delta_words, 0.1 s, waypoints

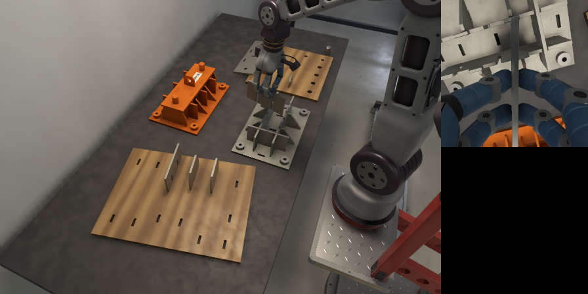R 142 644 799, -1 100 -1, -62 -2 -78, 0, tips 18 -7 147, 18 8 147, -18 8 146, -18 -8 146. Base. Camera 840, 0 75 66, 100 0 0

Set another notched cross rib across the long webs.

R right 64 down 11 away 71 tipaway 1 ccw 13t500524486i500466478m500468479r500530481 B500500500
